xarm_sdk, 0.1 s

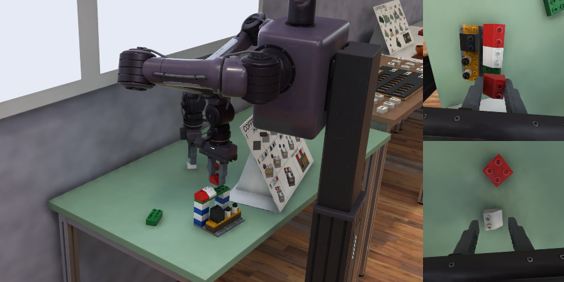R 468 -213 42, 0 0 -100, -59 81 0, 45. L 252 43 130, 0 0 -100, 95 -30 0, 31. Base. Camera -377 1435 917, 39 -83 -40, -90 -44 4
right.set_servo_cartesian([468.0, -213.2, 42.0, 179.9, 0.1, -144.0])
right.set_gripper_position(347)
left.set_servo_cartesian([251.6, 42.7, 130.2, -179.8, -0.1, 72.7])
left.set_gripper_position(239)
base.move(0.0, 0.0, 0.0)

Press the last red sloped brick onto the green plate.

right.set_servo_cartesian([468.3, -212.8, 42.2, 179.9, 0.1, -144.0])
left.set_servo_cartesian([248.9, 43.4, 113.9, -179.9, -0.2, 74.9])
left.set_gripper_position(0)
base.move(0.1, 0.0, 0.0)
